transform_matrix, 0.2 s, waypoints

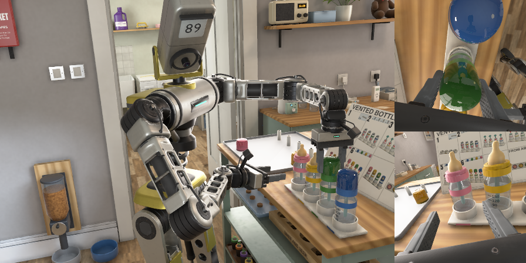R 309 137 98, 56 81 -14, 82 -57 0, 70. L 495 97 160, -1 0 -100, -81 -59 1, 55. Base. Camera 647 -977 598, -47 83 -28, 88 48 -6
right matrix: 0.077 0.822 0.564 0.309 0.118 -0.569 0.814 0.137 0.990 0.004 -0.141 0.098; gripper: 0.070
left matrix: 0.591 -0.807 -0.008 0.495 -0.807 -0.591 0.001 0.097 -0.005 0.006 -1.000 0.160; gripper: 0.055
base: 0.000 0.000 0.000

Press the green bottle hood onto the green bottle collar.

right matrix: 0.077 0.822 0.564 0.309 0.118 -0.569 0.814 0.137 0.990 0.004 -0.141 0.099
left matrix: 0.590 -0.807 -0.001 0.495 -0.807 -0.590 0.001 0.097 -0.001 0.001 -1.000 0.159; gripper: 0.045
